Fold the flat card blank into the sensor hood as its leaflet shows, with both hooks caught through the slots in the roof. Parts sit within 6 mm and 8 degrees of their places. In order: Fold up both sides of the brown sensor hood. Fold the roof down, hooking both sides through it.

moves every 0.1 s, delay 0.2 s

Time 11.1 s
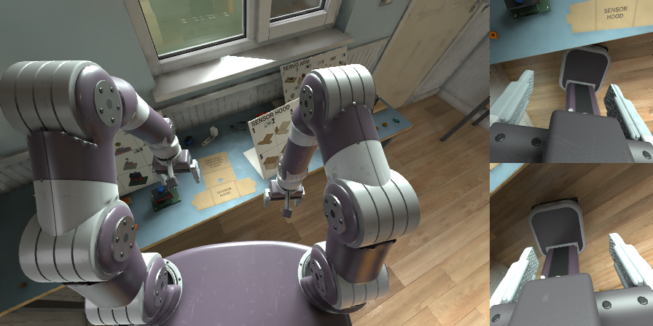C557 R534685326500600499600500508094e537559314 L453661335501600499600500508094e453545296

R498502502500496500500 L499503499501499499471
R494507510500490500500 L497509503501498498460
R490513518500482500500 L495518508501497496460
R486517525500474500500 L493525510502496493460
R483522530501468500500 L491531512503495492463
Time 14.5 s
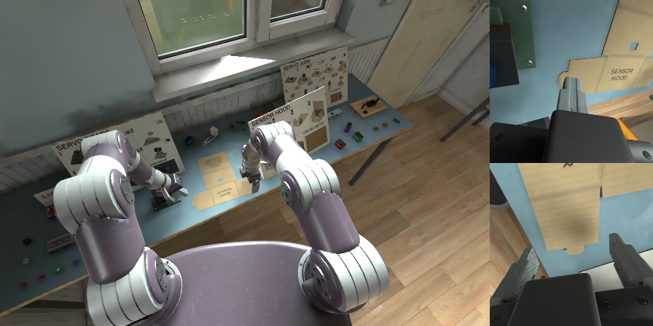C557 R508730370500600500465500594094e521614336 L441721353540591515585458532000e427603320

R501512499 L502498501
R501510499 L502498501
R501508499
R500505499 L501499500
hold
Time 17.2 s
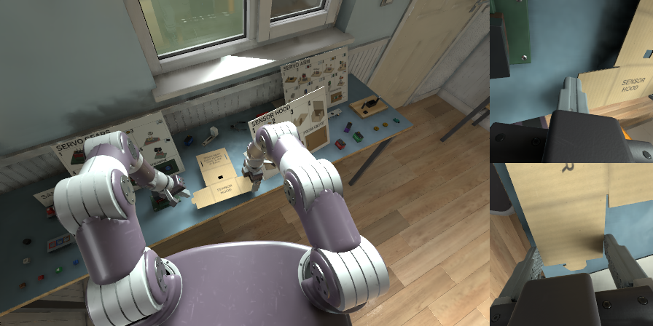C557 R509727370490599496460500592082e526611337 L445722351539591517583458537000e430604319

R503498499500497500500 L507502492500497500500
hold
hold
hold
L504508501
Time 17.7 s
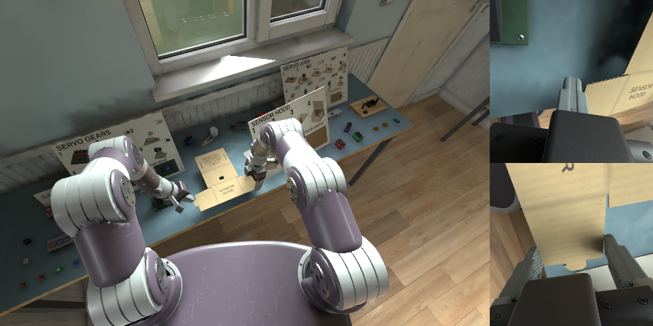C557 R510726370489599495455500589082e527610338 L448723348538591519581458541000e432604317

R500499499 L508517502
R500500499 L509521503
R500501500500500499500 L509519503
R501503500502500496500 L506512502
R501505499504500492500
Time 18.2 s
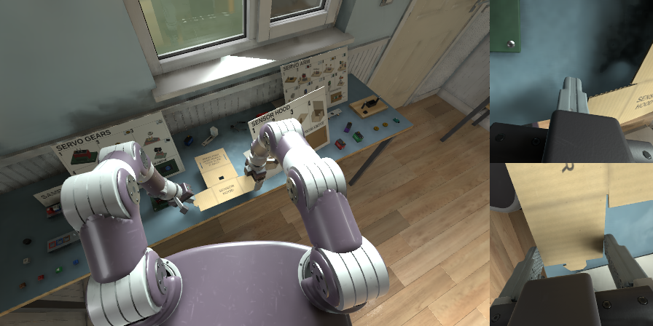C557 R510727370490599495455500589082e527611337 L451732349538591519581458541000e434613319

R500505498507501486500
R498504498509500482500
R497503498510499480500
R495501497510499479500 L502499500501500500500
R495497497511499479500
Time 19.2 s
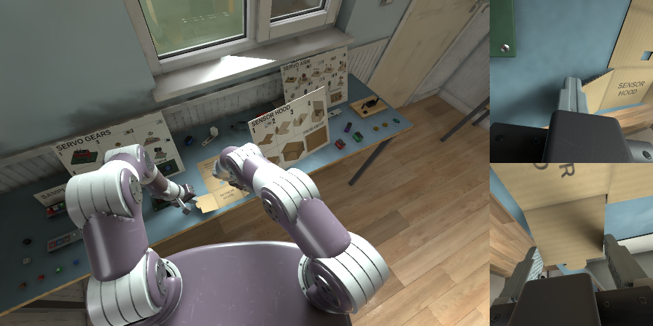C557 R508727369552581525456500590081e502623323 L451733349538591519581458540000e435613319

R499498498 L507489502
R500500499499499502500 L510486503
R502504499496499508500 L514484505
R504506500493499514500 L518483508
R505507501491500518500 L524483511
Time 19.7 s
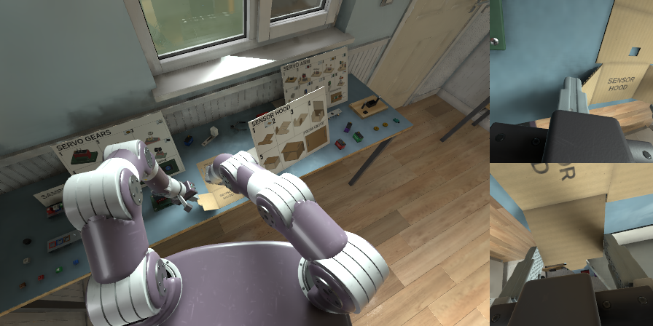C557 R508727369554580527456500590081e502624323 L455727351538591519581458540000e438608319

R506508501491500519500 L529485514
R504506501493500515500 L532492515
R502503500496500509500 L532500515
R501500500498500504500 L529508513
R501500499500501501510 L525513511
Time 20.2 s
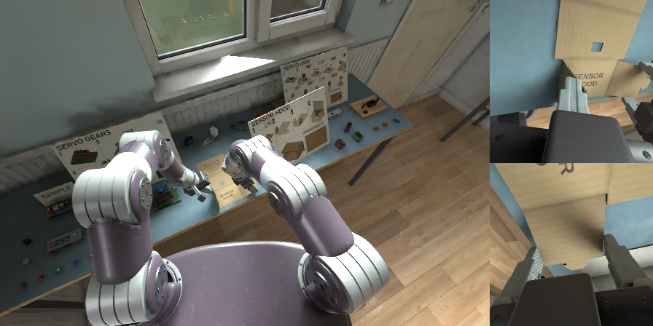C557 R509731370530594515455500589081e510617329 L470722359537591519581458541000e449604322

R500500499500501500504 L519515509
R500500499500500500506 L513515506
L508513503
L506511502
R500498498 L504509501
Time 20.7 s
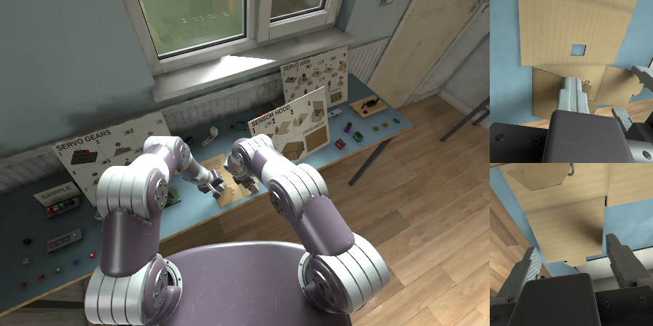C557 R509731370529594515455500589094e511618330 L479730363538591519581458541000e456613325

R500496498500500501500 L502507500
R500489498498500504500 L501505500
R501482497496502509500 L501503499
R502479494495511515500
R504480491496522519489
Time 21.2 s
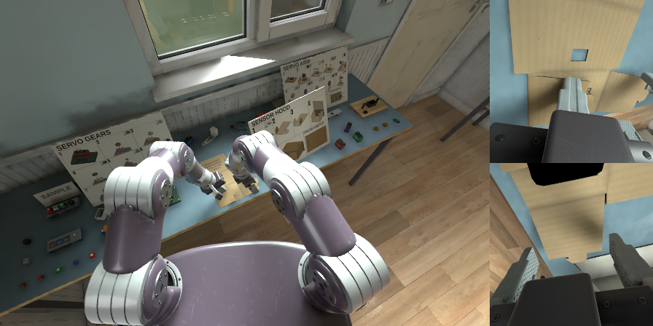C557 R509727369523597512456499590094e513612331 L480733364538591519581458540000e457617325

R505485489500529520500
R506492488505532518470
R507496488508532514500
R507497489509530510500
R507498491508528508490
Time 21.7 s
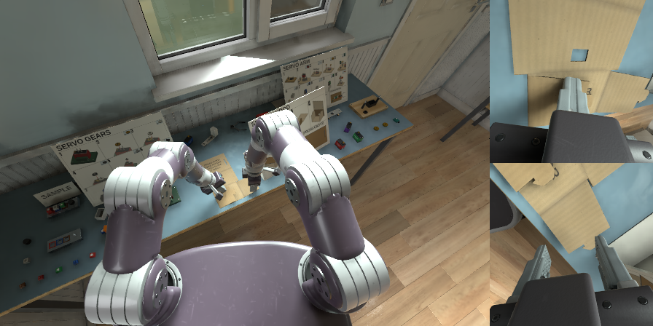C557 R511721364496599512507488599060e523599333 L480733364538591519581458540000e456617325

R505499493507523507500
R503499495506519507500
R503499495505517507500
R503499495505516507500
R503499495505515507500
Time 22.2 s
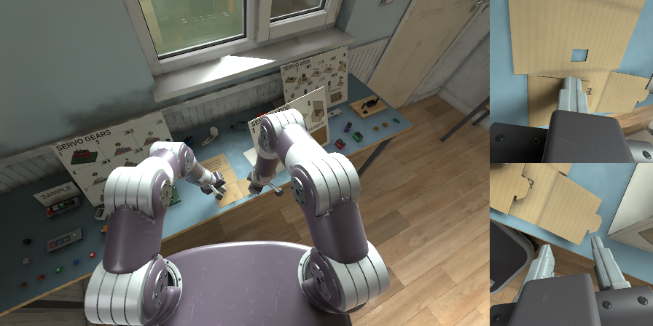C557 R514720361491596528550480584050e525597331 L480733364538591519581458540000e457617325

R503499496504513506500
R502500497504511506500
R501500497504510507500
R500499497504510507500
R501499497503510506500
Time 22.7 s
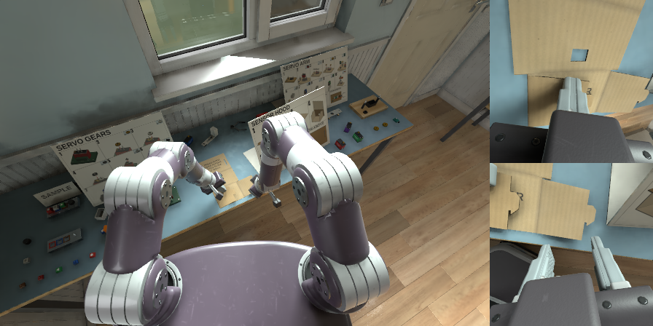C557 R515721359487591539572482567050e526599330 L480733364538591519581458540000e457617325

R502499498503510506500
R502501498505516511500
R502504498509526519500
R502506499511532526500
R501509502511532530500
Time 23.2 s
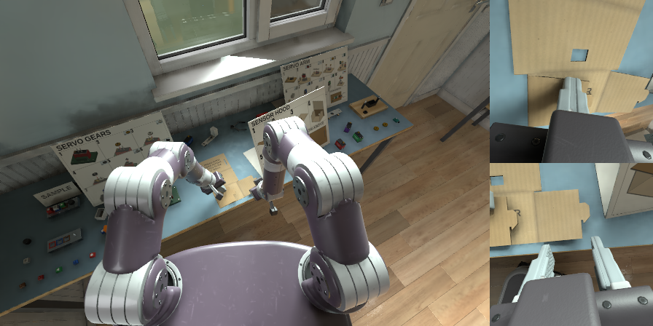C557 R516721359483584551591493542050e526604329 L480733364538591519581458540000e457617325

R500510504508529533500
R499510505504525536500
R499508505501521537500e532529446
R499505504499517534500
R500501500498514529500
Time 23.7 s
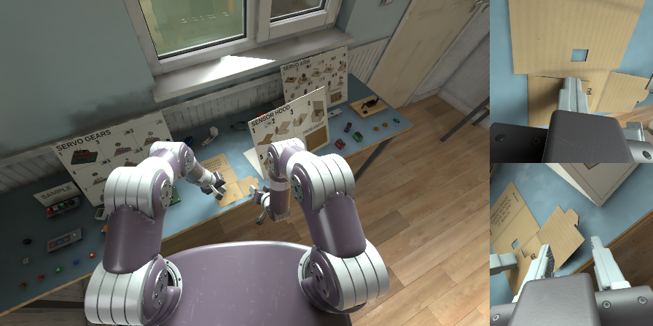C557 R516728361470565570589546495050e532621324 L480734364538591519581458541000e456617325

R501500498498506514500
hold
hold
R500500499501500500500
R500499499
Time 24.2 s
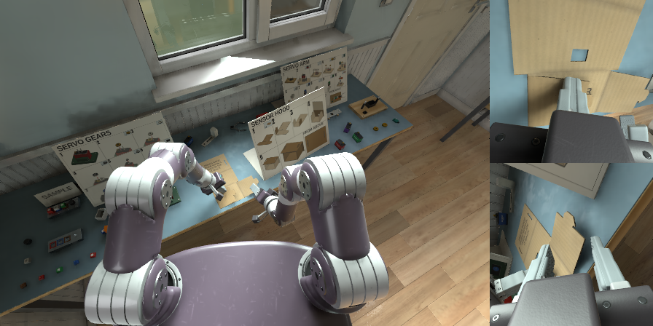C557 R516728362463558573572567483050e538626315 L480734364538591519581458541000e456618325

R500499499500500500500
R498500506 L500501499e500501503
R494501518500499501500 L501502498e501502503
R492501520500498500500 L501503497
R492499514501498498500
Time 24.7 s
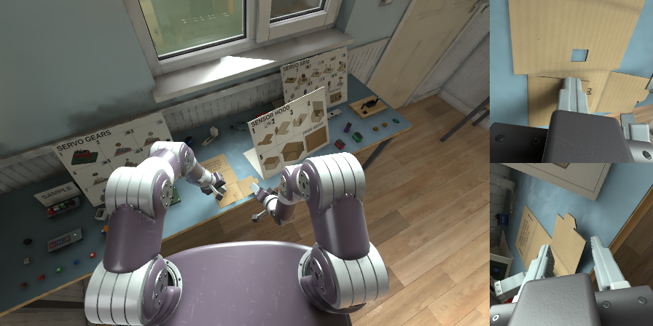C557 R514727367462557573572568484051e538626316 L480733364538591519581457540000e456616326

R489497504503496494500
R485497494505492490500
R483498488508488485500
R482502485511484480500
R483506485513480475491
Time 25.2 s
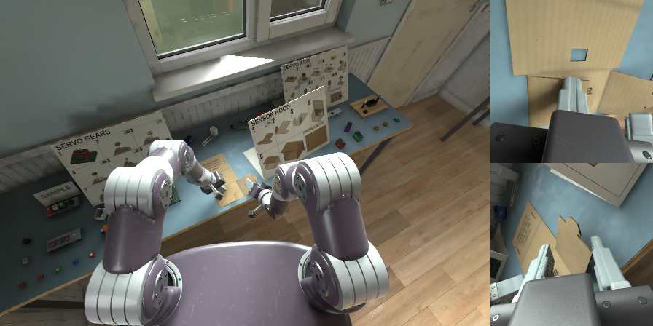C557 R508727367463557573582557498051e533626316 L480733364538591520581458540000e457616326

R485509487514478472500
R488508490514479473481
R491506493512482477500
R494506496508487484467
R497505499504493492500
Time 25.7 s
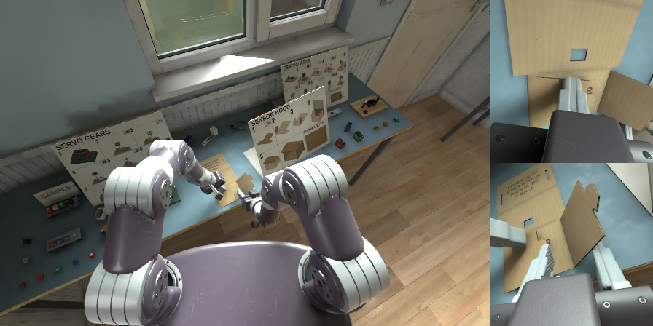C557 R501731360463557573591509540051e526629312 L480733364538591520581458540000e457616326

R499505500501497497481
R499504500
L502502497499499500500
hold
R500502501499500500492 L502499497
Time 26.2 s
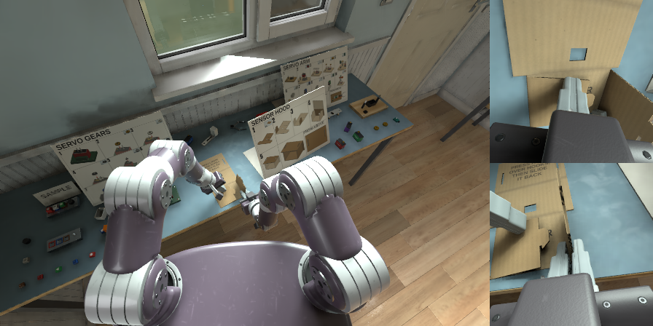C557 R501732360462557573589500546009e526631311 L480733365537591520581458541000e457616326

L501494497
L498488497
L492481496
L487479493
L482479491
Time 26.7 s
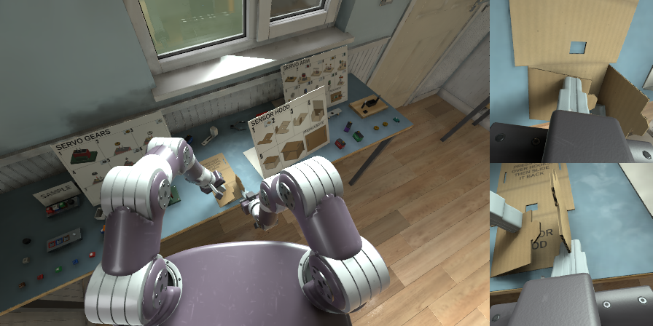C557 R500732360462556573589500546002e526631312 L479728363537591519581458542000e456611326

L481481489499500502500
L483484490497500506500
L488484492494500510500
L495480495493500513500
L502479496493500514500
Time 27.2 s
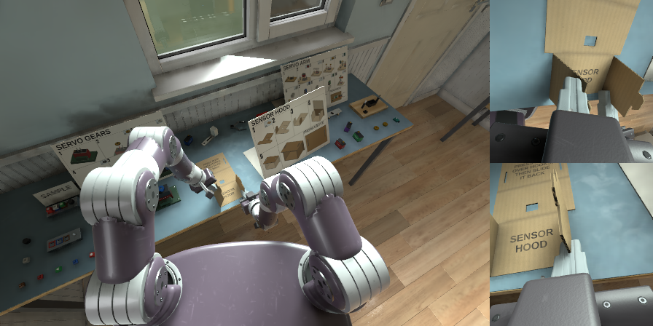C557 R500732360462557573589500546002e526631312 L470718358530594516584466543000e453599325

L507482495493500513500
L509486493494500512540
L510492491495500511540
L511498489495500510535
L507502492497500507500
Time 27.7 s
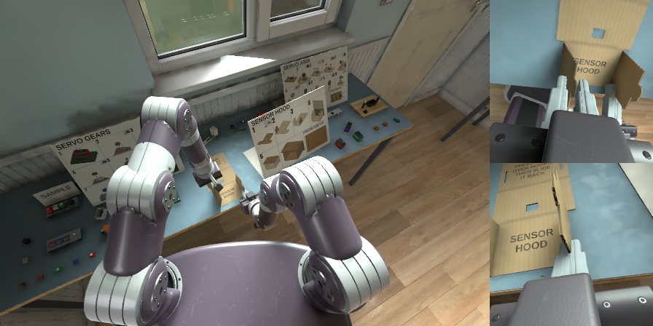C557 R500732360462557573589500546002e526631311 L473710355507600504588492546040e465586331

L503504495498500504500
L501507498
L499510499500500500460
L498507499500500500460
L498502498500500500460
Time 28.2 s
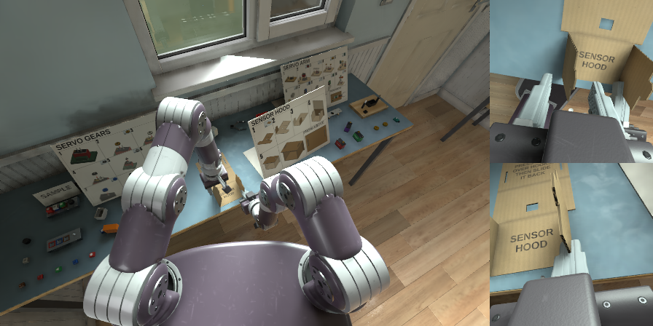C557 R500732360462557573589500546002e526631311 L475713353500600500589500546046e470590332

L498499498501500500485
L498499498
L499499499500500500500
hold
L501500499
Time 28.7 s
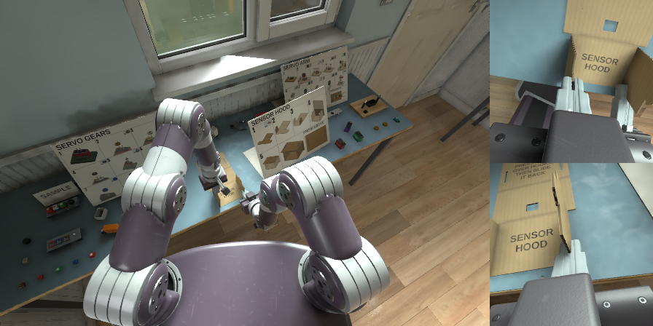C557 R500732360462556573589500546002e526631311 L473714352500600500589500546002e469590332

hold
hold
R501501499 L499500498
L497500497
L496500496
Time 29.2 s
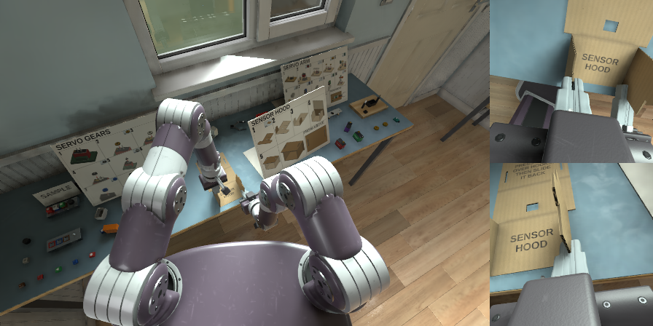C557 R500732360462556573589500546002e526631311 L473714352500600500589500547002e469590332

L496500496
hold
L499500498
hold
hold
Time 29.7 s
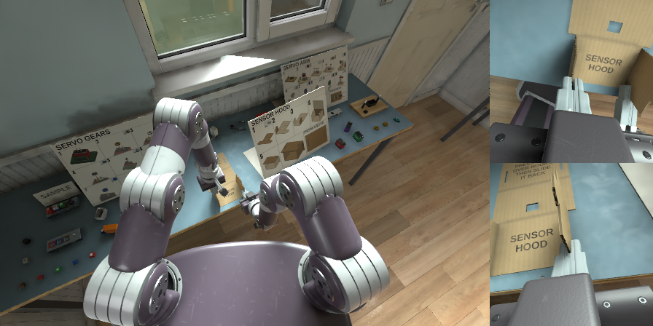C557 R500732360462557573589500546002e526631311 L472714351500600500589500547002e468589332

L500500499500501500524
hold
L500500499500500500500
hold
L500498499
L500495499
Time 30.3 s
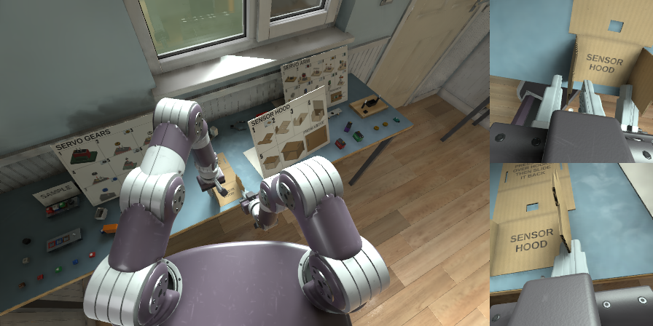C557 R500732360462557573589500546002e526631311 L472714351500600500589500546026e468590332

L500491500
L500490503
L499491508502500500500
R501500499500500500500 L496492522505500499500
R501500499501500501500 L493493538507499498500
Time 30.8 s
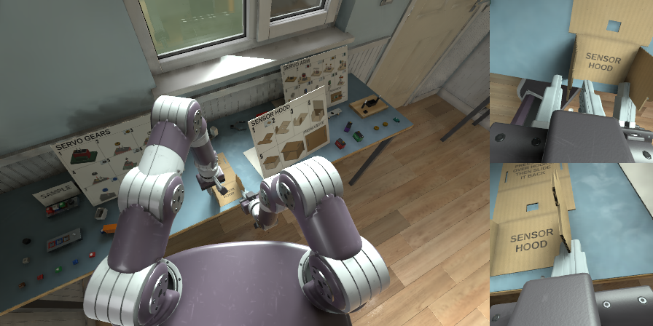C557 R500732360462557573589500546002e526631311 L472711352500600501589500546026e467586331

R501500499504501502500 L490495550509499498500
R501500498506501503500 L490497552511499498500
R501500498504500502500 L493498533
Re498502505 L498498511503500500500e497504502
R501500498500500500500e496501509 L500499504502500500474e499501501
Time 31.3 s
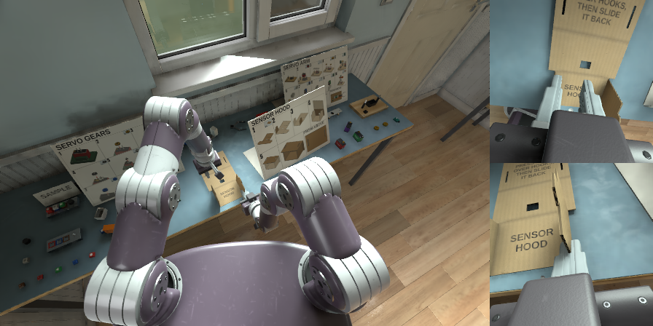C557 R501732360460550577589500546002e527635310 L467709375503599515588490547026e462590333

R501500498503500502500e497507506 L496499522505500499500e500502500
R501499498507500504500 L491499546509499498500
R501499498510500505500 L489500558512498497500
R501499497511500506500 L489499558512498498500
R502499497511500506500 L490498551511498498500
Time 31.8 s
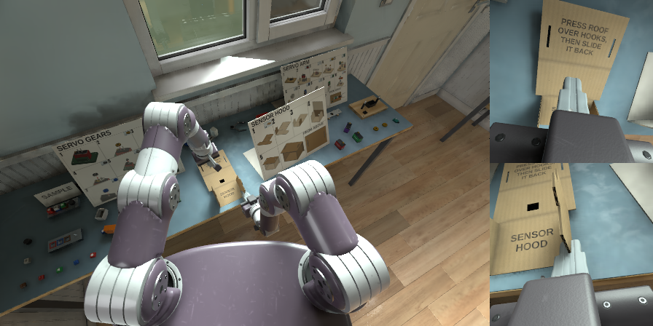C557 R500733360458542580589500546002e526642311 L465710389505597524587484546000e458598335

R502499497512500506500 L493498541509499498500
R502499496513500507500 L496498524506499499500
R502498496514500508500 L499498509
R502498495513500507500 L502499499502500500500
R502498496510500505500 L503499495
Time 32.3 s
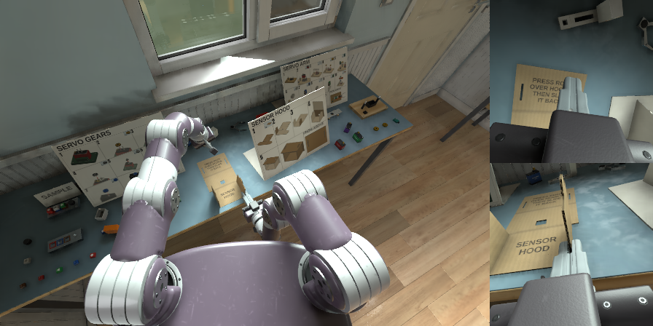C557 R501733359454517587589500546002e530657304 L461710409507592538585475546000e456610336

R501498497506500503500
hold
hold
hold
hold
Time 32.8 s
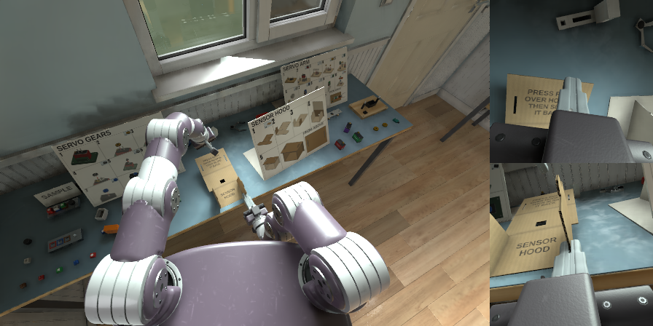C557 R501733358453503588589501547002e532663300 L462710409507592539585474545000e456608336

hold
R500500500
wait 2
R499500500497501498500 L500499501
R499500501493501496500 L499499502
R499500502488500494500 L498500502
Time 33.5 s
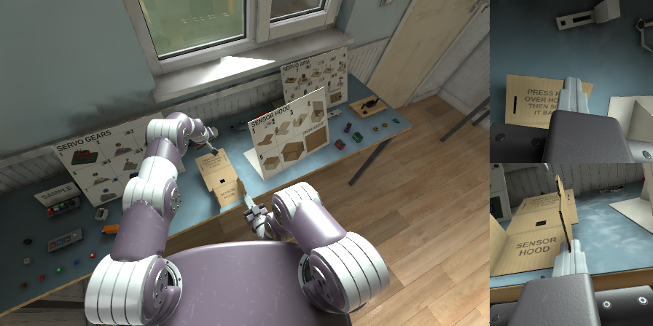C557 R501733358454505589589501546002e531662301 L462710409507592539585474545000e456609336

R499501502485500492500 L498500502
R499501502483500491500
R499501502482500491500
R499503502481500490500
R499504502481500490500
